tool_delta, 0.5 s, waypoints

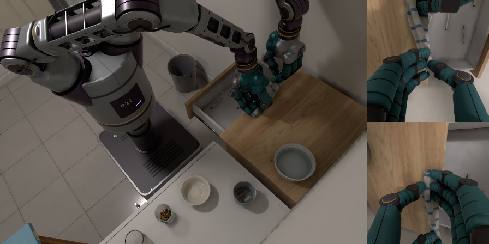R 183 1039 644, 21 95 -22, -63 30 72, 10, tips 0 -21 231, 37 17 234, 0 18 234, -37 18 235. L 295 983 787, 1 100 0, -65 1 76, 0, tips 0 14 230, 37 -6 233, 0 -14 236, -37 -7 232. Camera 1220, -13 86 49, 99 15 0

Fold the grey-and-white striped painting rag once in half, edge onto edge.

R499498471510500500505t500498500i500503501m500503501r500502500 L500502500499500500500t500493497i500500500m500508497r500500500
